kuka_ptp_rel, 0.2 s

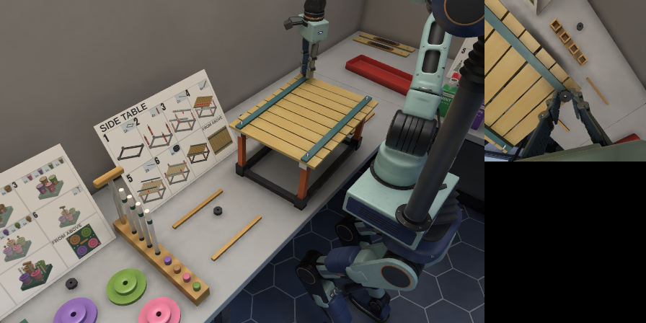R joints 77 37 86 98 -37 81 -50, 456 -134 231, 0 0 -100, 91 -42 0, 25. Torso joints 275. Base. Camera -172 908 880, 49 -55 -67, -75 -67 0

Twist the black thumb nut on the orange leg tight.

PTP_REL {A1 -1.53, A2 -4.52, A3 -5.31, A4 -0.35, A5 4.63, A6 -2.17, A7 18.20}
GRIP(0.3)
